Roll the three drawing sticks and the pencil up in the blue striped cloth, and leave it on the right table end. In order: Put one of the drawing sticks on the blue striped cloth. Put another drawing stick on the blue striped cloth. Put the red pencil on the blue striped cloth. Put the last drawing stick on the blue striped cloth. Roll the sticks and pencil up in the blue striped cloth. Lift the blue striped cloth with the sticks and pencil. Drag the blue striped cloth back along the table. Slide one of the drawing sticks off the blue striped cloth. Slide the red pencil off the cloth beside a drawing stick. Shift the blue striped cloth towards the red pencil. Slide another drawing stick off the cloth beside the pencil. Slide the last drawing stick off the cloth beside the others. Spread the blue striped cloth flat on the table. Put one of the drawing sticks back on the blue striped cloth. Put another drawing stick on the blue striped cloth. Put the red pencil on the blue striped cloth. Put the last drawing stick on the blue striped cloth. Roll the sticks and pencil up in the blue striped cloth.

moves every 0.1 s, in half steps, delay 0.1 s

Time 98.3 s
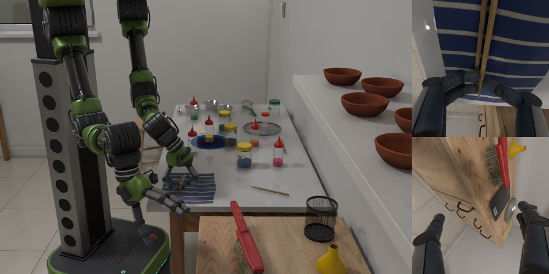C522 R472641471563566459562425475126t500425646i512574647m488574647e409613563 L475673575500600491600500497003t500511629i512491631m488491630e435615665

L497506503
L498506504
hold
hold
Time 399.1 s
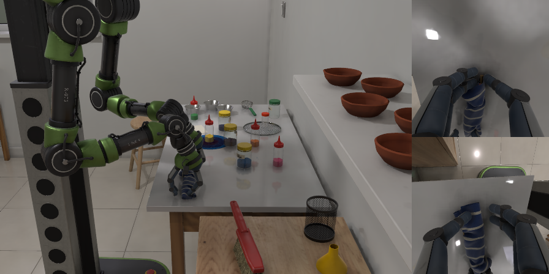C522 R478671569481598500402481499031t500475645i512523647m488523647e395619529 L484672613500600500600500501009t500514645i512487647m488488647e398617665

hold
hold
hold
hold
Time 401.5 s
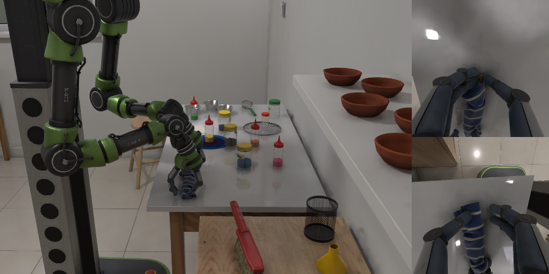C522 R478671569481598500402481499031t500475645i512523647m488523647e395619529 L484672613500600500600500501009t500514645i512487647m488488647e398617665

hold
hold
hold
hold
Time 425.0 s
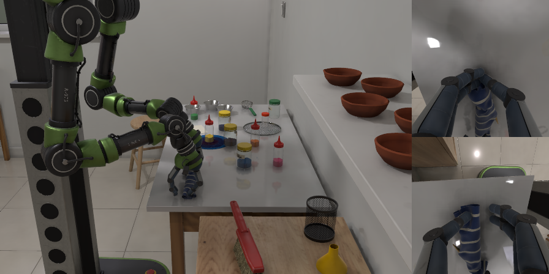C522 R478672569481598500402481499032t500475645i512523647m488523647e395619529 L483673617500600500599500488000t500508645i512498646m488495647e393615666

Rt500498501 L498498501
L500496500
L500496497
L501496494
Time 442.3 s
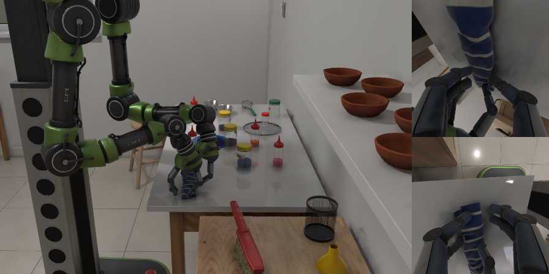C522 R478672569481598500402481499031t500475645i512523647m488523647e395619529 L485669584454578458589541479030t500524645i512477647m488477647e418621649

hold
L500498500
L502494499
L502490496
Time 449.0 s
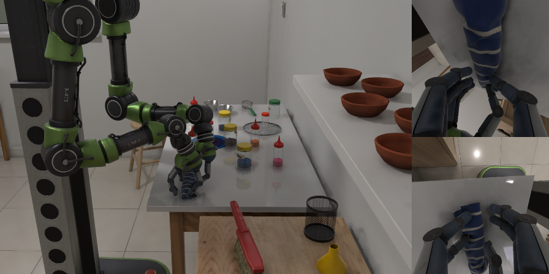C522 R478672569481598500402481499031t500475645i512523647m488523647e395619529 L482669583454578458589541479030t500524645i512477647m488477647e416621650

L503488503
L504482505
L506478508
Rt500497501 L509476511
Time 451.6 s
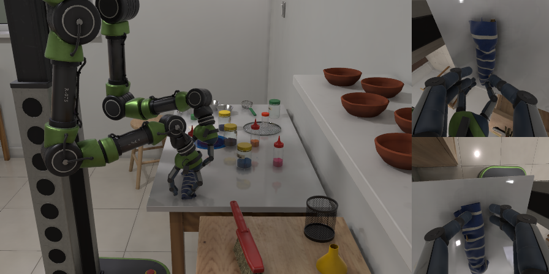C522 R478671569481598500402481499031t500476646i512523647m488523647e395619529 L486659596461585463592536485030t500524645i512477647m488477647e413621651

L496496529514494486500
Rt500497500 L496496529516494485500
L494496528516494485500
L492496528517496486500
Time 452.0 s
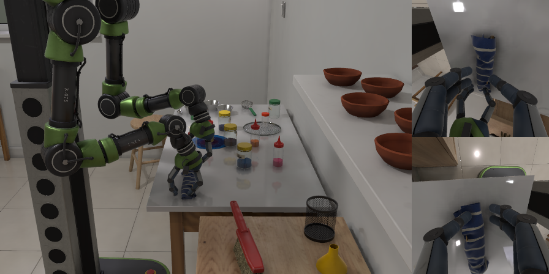C522 R478671569481598500402481499031t500475645i512523647m488523647e395619529 L485658601470590470595529491030t500524645i512477647m488477647e408620653

Rt500497501 L490498526517496486500
L490502526516498485500
L489504527516498485500
L490506529516498485500
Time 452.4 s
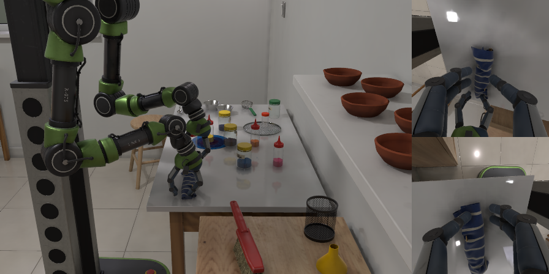C522 R478672569481598500402481499032t500475645i512523647m488523647e395619529 L484658606479595479598521496030t500524645i512477647m488477647e404619656

L490506529516498485500
L490506529516498485500
L489506527514498486500
L489506524514498486500
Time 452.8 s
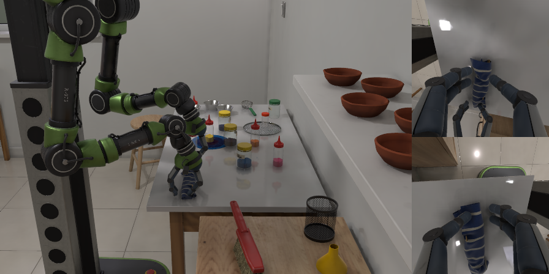C522 R478672569481598500402481499032t500475645i512523647m488523647e395619529 L483659612488598487599512498030t500524645i512477647m488477647e398618660

L491506520513498487500
Rt500498501 L492504519511500488500
L494504515508500491500
L495504512506500492500
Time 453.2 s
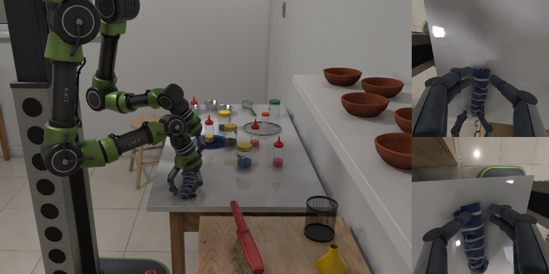C522 R478672569481598499402481499032t500475645i512523647m488523647e395619529 L482661616496600495600504500030t500524645i512477647m488477647e395616665

L495504509506498495500
L498502507505498496500
hold
Rt500498501 L498500501502500499500
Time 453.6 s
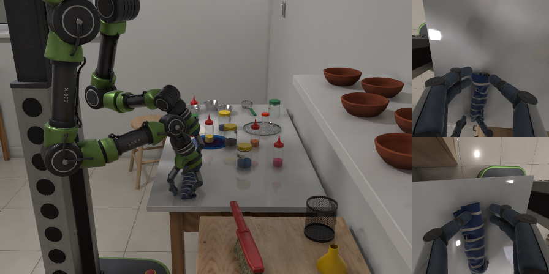C522 R478671569481598499402481499031t500475645i512523647m488523647e395619529 L481661618500600499600500501030t500524645i512477647m488477647e393615667

hold
hold
hold
L498502501t500502500i500498500m500498500
L500506503t500504500i500496500m500496500
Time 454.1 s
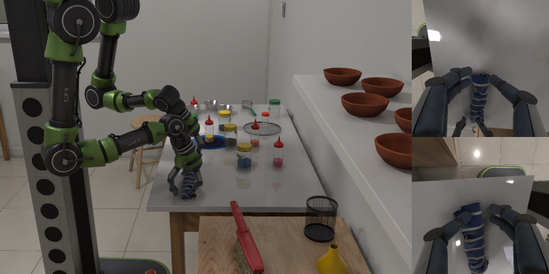C522 R478671569481598499402481499031t500475646i512523647m488523647e395619529 L481661618500600499600500501030t500524645i512477647m488477647e393615667

L498514504i500496500m500496500
L497518505t500503500i500496500m500496500
L495522507t500504500i500495500m500496500
L497524505m500496500
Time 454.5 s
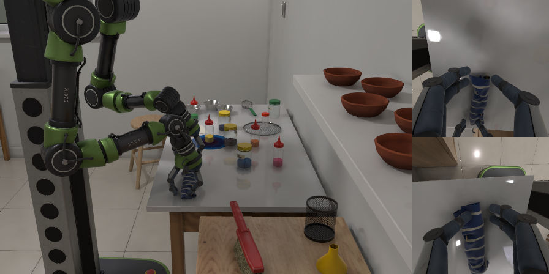C522 R478671569481598499402481499031t500475646i512523647m488523647e395619529 L481663619500600500600500501037t500528645i512473647m488473647e392615667

L498524507t500506500i500495499m500495499
L498524507t500504500m500496499
L498524507t500506500i500494500m500494500
L498522507t500504500i500496500
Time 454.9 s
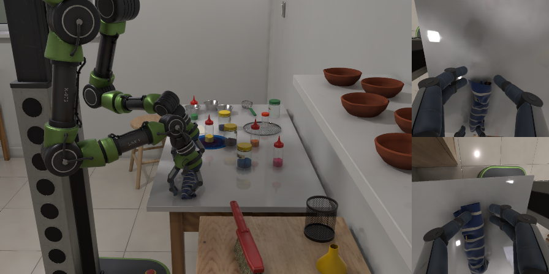C522 R478671569481598499402481499031t500475646i512523647m488523647e395619529 L480667620500600500600500501048t500533645i512468646m488468646e391614667

L499518506t500504500i500496500m500496500
L498512504m500498500
hold
L498504501
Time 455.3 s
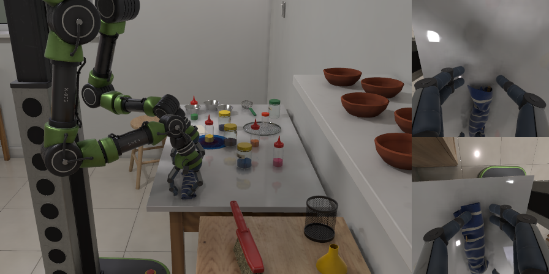C522 R478671569481598499402481499031t500475646i512523647m488523647e395619529 L480671621500600499600500501057t500538645i512464646m488464646e390614667

hold
hold
hold
Rt500498500 L501498494
L501498489501500502500
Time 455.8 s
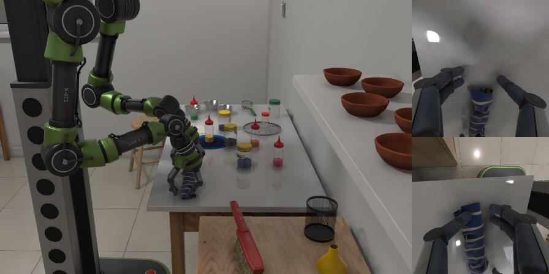C522 R478671569481598499402481499031t500475646i512523647m488523647e395619529 L480671621500600499600500501057t500538645i512463646m488463646e390614667

L500498482
L499498477
L500498474500500503500
Rt500498501 L500500474
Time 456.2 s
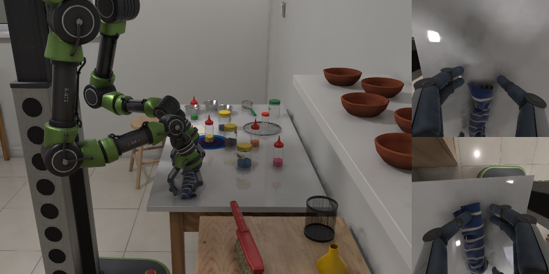C522 R478672569481598499402481499031t500475645i512523647m488523647e395619529 L480671618499600500600501501057t500538645i512463646m488463646e392615668

L501500473500500503500
L501500473500500503500
L501498476
L499498480t500496500i500504500m500504500
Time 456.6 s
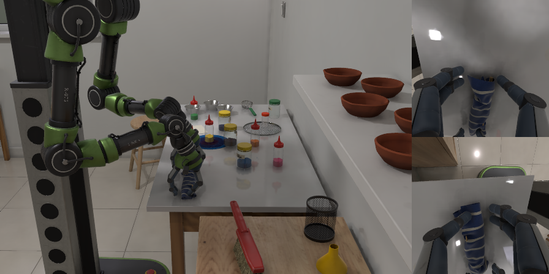C522 R478672569481598499402481499031t500475645i512523647m488523647e395619529 L480671614498600500600502501057t500538645i512463646m488463646e396616667

L501498486501500502500t500497500i500502500m500502500
L504498492t500497500i500503500m500503500
L506500498t500495500i500505500m500505500
L507500499t500491500i500509500m500509500
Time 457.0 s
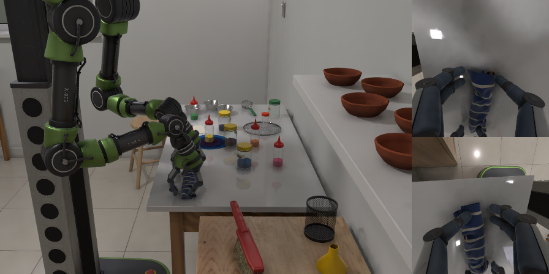C522 R478672569481598499402481499031t500475645i512523647m488523647e395619529 L481671611497600500600503501053t500535645i512465646m488466646e399617666

L507500499t500498500i500502500m500502500
L507500499t500497500i500503500m500503500
L507500499t500495500i500505500m500505500
L508500501t500491500i500509500m500509500
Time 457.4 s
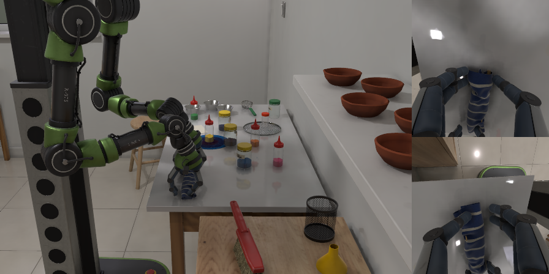C522 R478672569481598499402481499031t500475645i512523647m488523647e395619529 L482671611497600500600503501042t500530645i512471647m488471647e399617665

Lt500488500i500512500m500512500
L506500501t500498500i500501500m500501500
L506500501t500497499i500503499m500503499
Rt500498501 L507500499t500497499i500503499m500503499
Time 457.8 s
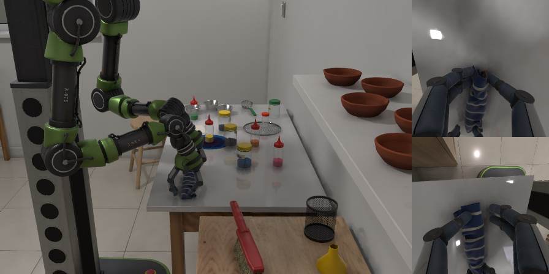C522 R478672569481598500402481499031t500475645i512523647m488523647e395619529 L483671611497600500600503501022t500520645i512480647m488480647e400618664

hold
L503498500
hold
Lt500499500
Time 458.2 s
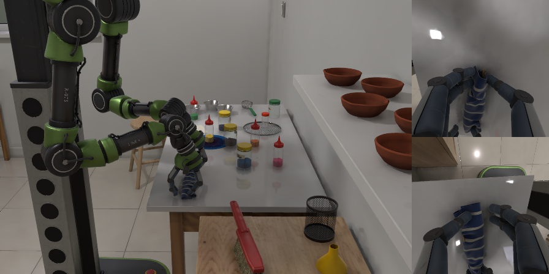C522 R478671569481598500402481499031t500475646i512523647m488523647e395619529 L484671611497600500600503501018t500517645i512483646m488483646e400618663

L500500500
Lm500501500
Lt500499500i500501500
hold
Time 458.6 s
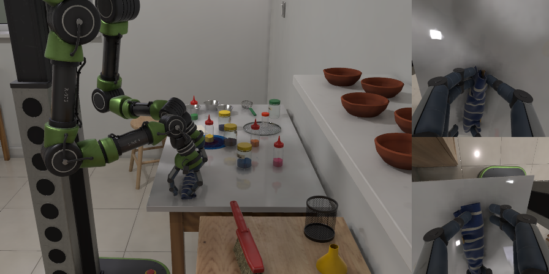C522 R478671569481598500402481499031t500475646i512523647m488523647e395619529 L484671611497600500600503501016t500517645i512483646m488483646e401618663

hold
Li500501500m500501500
Lt500499500
hold
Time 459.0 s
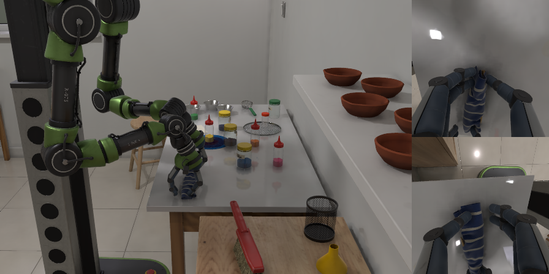C522 R478671569481598500402481499031t500475646i512523647m488523647e395619529 L485671611497600500600503501015t500516644i512484646m488484646e401618663

hold
Li500501500m500501500
hold
hold
Lt500499500m500501500
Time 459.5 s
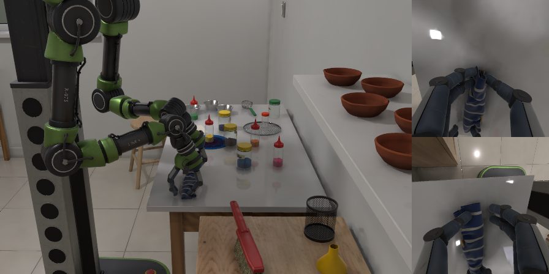C522 R478671569481598500402481499031t500475646i512523647m488523647e395619529 L485671611497600500600503501013t500515644i512485646m488485646e401618663

hold
hold
Li500501500m500501500
hold
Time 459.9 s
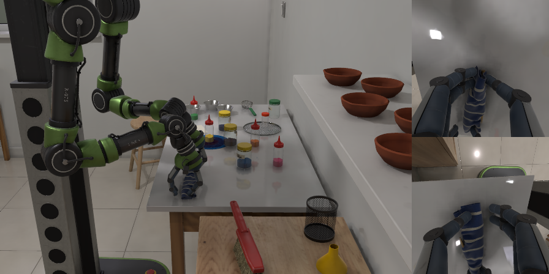C522 R478671569481598500402481499031t500475646i512523647m488523647e395619529 L485671611497600500600503501012t500514644i512485646m488485646e401618663

Lt500499500
Lm500501500
hold
hold
L498496501499500498500t500499500i500501500m500501500
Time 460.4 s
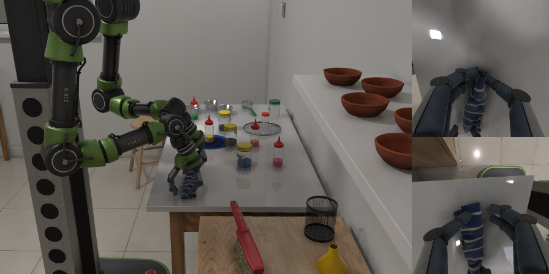C522 R478671569481598500402481499031t500475646i512523647m488523647e395619529 L485671611497600500600503501011t500514645i512486646m488486646e401618663

L497494503
L497492505499500496500
L497492505m500502500
L498492507499500496500t500499500
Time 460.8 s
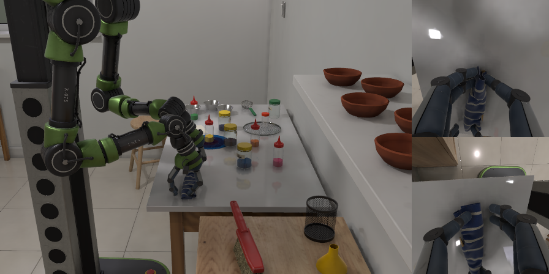C522 R478671569481598500402481499031t500475646i512523647m488523647e395619529 L484670612498600500600502501009t500513645i512487646m488486646e400618664

L498492507499500496500i500501500
L496494508501500494500
L496494508501500494500t500499500
L496496508501500494500i500501500m500501500
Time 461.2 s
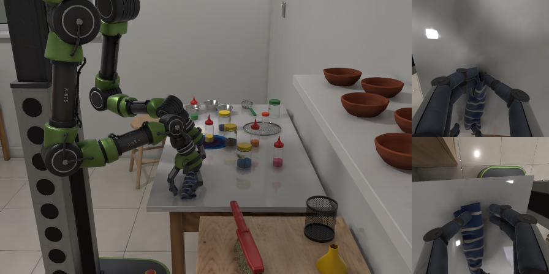C522 R478671569481598500402481499031t500475646i512523647m488523647e395619529 L484669613501600500600499501007t500512645i512488646m488488646e398617665

Rt500497500 L496496508501500494500
L496496508501500494500t500499500
L496498508499500496500m500501500
L496498508499500496500
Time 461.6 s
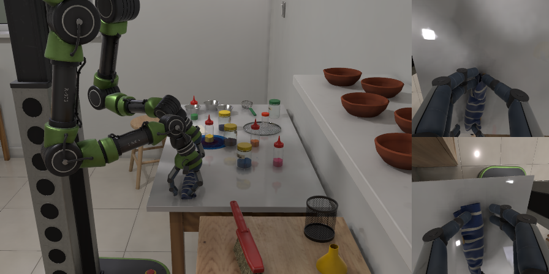C522 R478672569481598499402481499032t500475645i512523647m488523647e395619529 L484668614504600500600496501006t500511645i512488645m488488646e396616667

Rt500498501 L498500507499500496500i500501501
L497498505t500499500m500501500
L498500504500500497500i500501500
Li500502500m500501500
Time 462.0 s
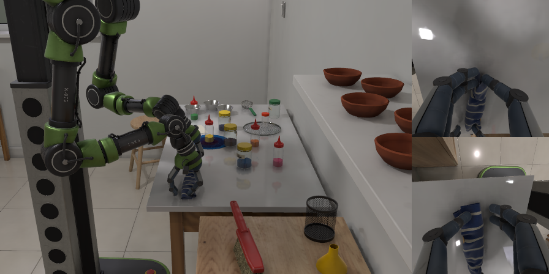C522 R478672569481598499402481499032t500475645i512523647m488523647e395619529 L483668616506600499600494501004t500510645i512489646m488489646e394615668

Lt500499500m500501500
hold
Lt500499500m500501500
Rt500498501 Lt500499500i500501500m500501500
L499500498501500502500
L502500499501500504500t500502500i500498500m500498500
L502502496500500510500t500508501i500494500m500494500
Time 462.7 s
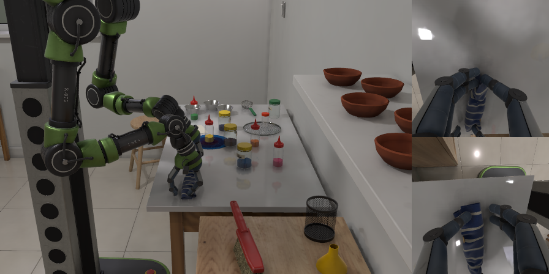C522 R478672569481598499402481499031t500475645i512523647m488523647e395619529 L483668616507600500600493501001t500509644i512491646m488491646e394615669

L504502492500500516500t500509501i500492500m500492500
L504502486501500520500m500494501
L505504483501500520500
L503504482500500516500t500501500i500500501m500500501
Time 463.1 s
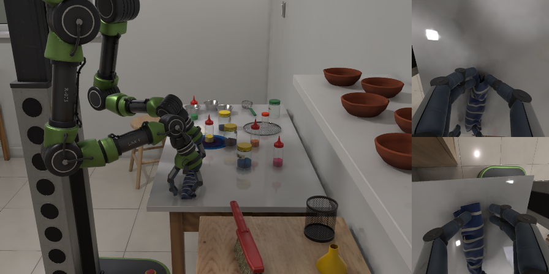C522 R478671569481598499402481499031t500475645i512523647m488523647e395619529 L483669615499600500600501500016t500517645i512484646m488484646e397617665

L502502483500500513500t500499500i500501500
Rt500498501 L501500486i500499500m500501500
Lt500495499i500503499m500504499
L499500496t500493497i500505498m500506497
